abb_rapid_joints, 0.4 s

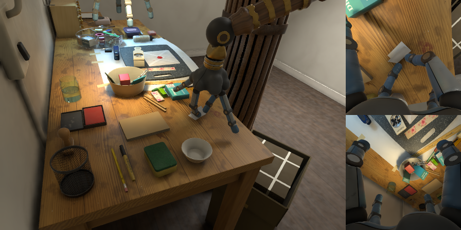R joints 18 44 -81 92 44 -98 -22, 583 73 277, 0 0 -100, 0 100 0, 195, tips 0 -110 179, 109 0 179, 0 109 179, -109 0 179. L joints -79 -50 49 92 44 -58 40, 396 454 32, 3 -6 -100, -93 -36 0, 18, tips 0 19 179, 143 0 160, 0 -19 179, -142 0 161. Torso joints 624. Camera 754 1012 489, -32 -74 -60, -93 36 5
T_ROB_R: MoveAbsJ [17.9,44.4,-81.4,92.2,44.3,-97.5,-22.4], vmax, fine, tool0;
T_ROB_R: g_MoveTo 195.4;
T_ROB_R: Set_thumb [0.0,-109.6,178.9];
T_ROB_R: Set_index [109.4,0.0,179.0];
T_ROB_R: Set_middle [0.0,109.4,179.0];
T_ROB_R: Set_ring [-109.4,0.0,179.0];
T_ROB_L: MoveAbsJ [-79.4,-49.8,48.7,91.9,44.2,-58.4,39.7], vmax, fine, tool0;
T_ROB_L: g_MoveTo 17.9;
T_ROB_L: Set_thumb [0.0,18.7,178.8];
T_ROB_L: Set_index [143.4,0.0,159.9];
T_ROB_L: Set_middle [-0.3,-18.8,178.9];
T_ROB_L: Set_ring [-142.2,0.0,161.0];
Set_torso [623.8];

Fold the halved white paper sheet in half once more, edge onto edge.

T_ROB_R: MoveAbsJ [17.9,44.5,-81.4,92.2,44.3,-97.6,-22.4], vmax, fine, tool0;
T_ROB_L: MoveAbsJ [-80.1,-49.7,48.5,90.9,44.4,-57.5,40.0], vmax, fine, tool0;
T_ROB_L: g_MoveTo 2.7;
T_ROB_L: Set_thumb [0.0,10.9,178.9];
T_ROB_L: Set_index [145.9,0.0,157.6];
T_ROB_L: Set_middle [-0.3,-10.0,179.2];
T_ROB_L: Set_ring [-146.4,0.0,157.1];
